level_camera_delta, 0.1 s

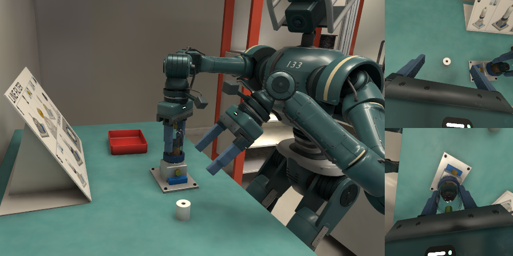R -31 299 786, 0 100 0, -47 0 -88, 49. L 46 254 610, -67 73 -12, -18 0 98, 110. Base. Camera 405, 2 30 95, 100 -6 0

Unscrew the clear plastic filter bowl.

R500500500500444500490 L500500500 B500500500
